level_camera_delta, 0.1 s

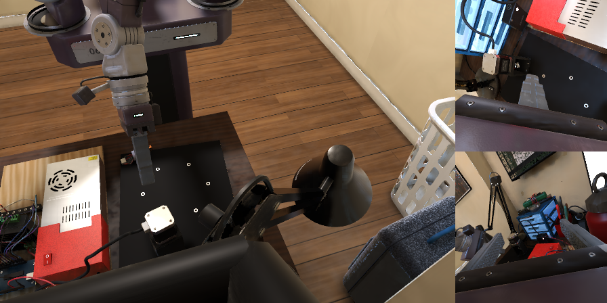R -454 397 359, 74 7 -67, -66 25 -71, 110. L -154 515 368, 12 84 -54, -40 53 75, 0. Camera 645, 0 77 64, 100 0 0

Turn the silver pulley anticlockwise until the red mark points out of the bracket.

R500500500500500500500 L497514484489494486501
